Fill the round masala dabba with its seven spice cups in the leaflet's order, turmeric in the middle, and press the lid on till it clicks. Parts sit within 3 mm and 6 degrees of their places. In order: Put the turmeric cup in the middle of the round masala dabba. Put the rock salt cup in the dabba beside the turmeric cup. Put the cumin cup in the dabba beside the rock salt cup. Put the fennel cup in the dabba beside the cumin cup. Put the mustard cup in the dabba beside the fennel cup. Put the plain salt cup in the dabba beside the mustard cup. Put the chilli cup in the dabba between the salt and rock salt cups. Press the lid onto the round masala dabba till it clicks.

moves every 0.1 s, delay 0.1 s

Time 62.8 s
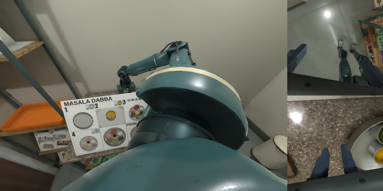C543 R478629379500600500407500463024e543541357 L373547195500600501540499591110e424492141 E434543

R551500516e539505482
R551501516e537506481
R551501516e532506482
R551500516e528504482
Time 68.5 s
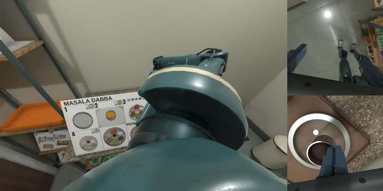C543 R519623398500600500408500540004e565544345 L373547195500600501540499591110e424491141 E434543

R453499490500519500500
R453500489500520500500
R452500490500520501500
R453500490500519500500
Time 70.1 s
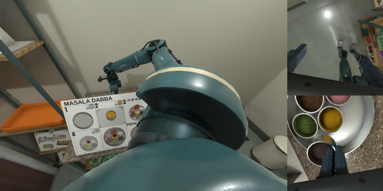C543 R451627384500600500480500598004e515540361 L373547195500600501540499591110e424491141 E434543

R500500500500500500500
hold
hold
R501500499500500499500
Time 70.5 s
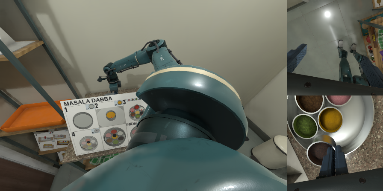C543 R451628384500600500480500598004e515540361 L373547195500600501540499591110e424491141 E434543

R501501499499500499500
R500505499499500499500
R500509499
R500513499500500499500
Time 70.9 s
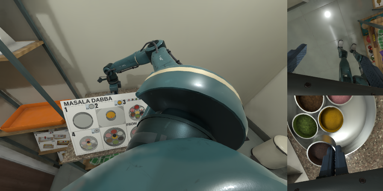C543 R452630384501600499480501598004e513541361 L373547195500600501540499591110e424491141 E434543

R500516500
R500518500
R500518500
R500515500
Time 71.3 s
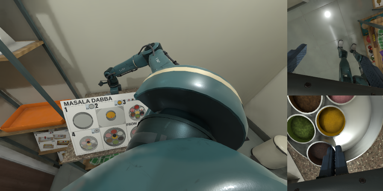C543 R452637384502600499480501598004e510544361 L373547195500600501540499591110e424491141 E434543

R500511500
R500506500
hold
hold
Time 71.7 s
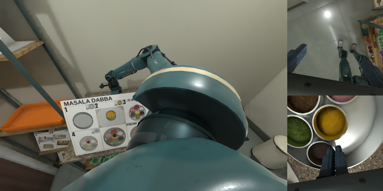C543 R452640384502600499480501598004e509545361 L373547195500600501540499591110e424491141 E434543

R500500500
hold
hold
R500500500500500500514
R500500500500500500510
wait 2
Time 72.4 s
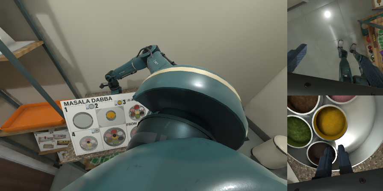C543 R452640384502600499480501598014e509545361 L373547195500600501540499591110e424492141 E434543

R500498500
R500496500501500502500
R500489500
R502479500500499501500
R510475501500497500510
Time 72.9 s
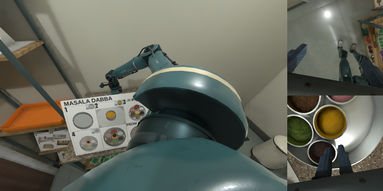C543 R452637384500600500480500598014e513543361 L373547195500600501540499591110e424491141 E434543

R523478500500493500500
R536485500500489500500
R546493499500486500500
R552498498500485499500
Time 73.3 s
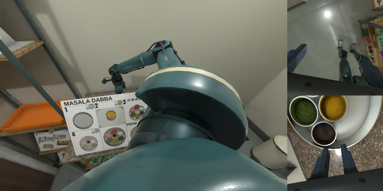C543 R463628384500600501468499595024e529541361 L373547195500600501540499591110e424492141 E434543

R553501497499484499500
R552501495499484500500
R553501493500484500500
R552501491500484499500e546505477
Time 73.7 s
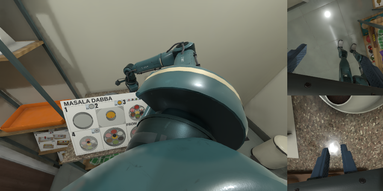C543 R486628382500600500447500585024e550541354 L373547195500600501540499591110e424491141 E434543

R551501488500484499500
R550501485499484500500
R550501482499484500500
R549501478500484500500e539498465
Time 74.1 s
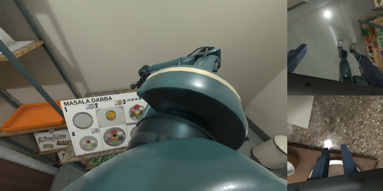C543 R507628377500600500428500569024e569542342 L373547195500600501540499591110e424491141 E434543

R546502474500484500500e536497463
R541506471500485500500e530495465
R534509470500486499500e523495469
R525509475500489499500
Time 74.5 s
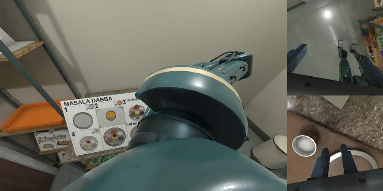C543 R526629366500600501414500551024e582540327 L373546195500600501540499591110e424491141 E434543

R514507484499494500500
R506504492499497500500
R501501498500499500500
hold
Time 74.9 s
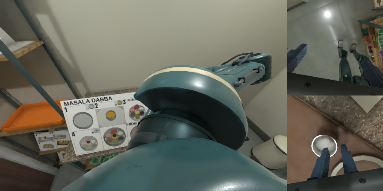C543 R531632359500600500410500543024e585539323 L373547195500600501540499591110e424491141 E434543

hold
R499502500
R499504501
R498508501
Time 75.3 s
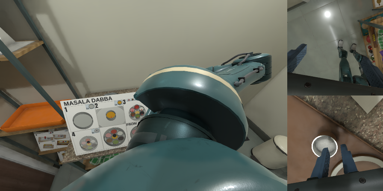C543 R531633360500600500410500543024e584540324 L373547195500600501540499591110e424491141 E434543

R498512501
R499515500
R500514500
R500510500
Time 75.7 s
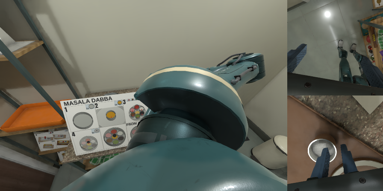C543 R531639360500600500410500543024e582541327 L373547195500600501540499591110e424491141 E434543

R500505500
R500502500
hold
hold
R500500500500500500476
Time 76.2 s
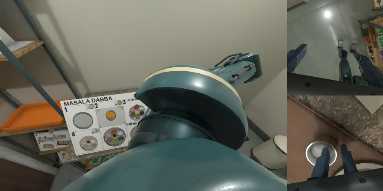C543 R531640360500600500410500543024e582541328 L373547195500600501540499591110e424491141 E434543

hold
hold
hold
hold
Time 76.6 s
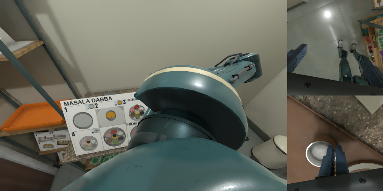C543 R531640360500600500410500543004e582541328 L373547195500600501540499591110e424491141 E434543

hold
hold
R500497500
R499493501
R495484504e502499497
